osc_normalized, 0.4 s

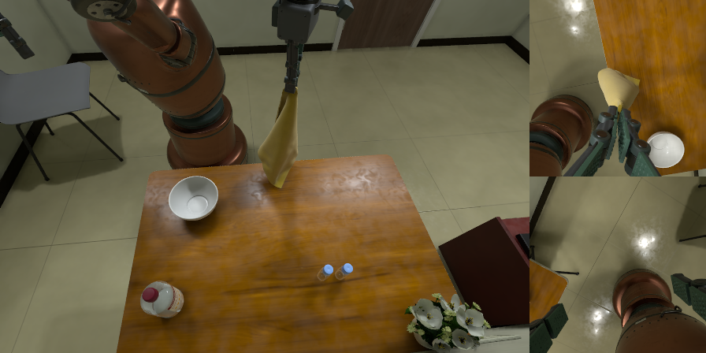R 504 81 391, 0 0 -100, 0 -100 0, 138. L 144 670 362, -1 0 -100, 95 32 -1, 4. Camera 586 941 739, -43 -33 -84, -63 77 1

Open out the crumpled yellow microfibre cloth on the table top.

[-0.001, 0.003, 0.000, 0.000, 0.000, 0.000, -1.00, -0.233, 0.147, 0.354, -0.009, -0.005, -0.113, 1.00]
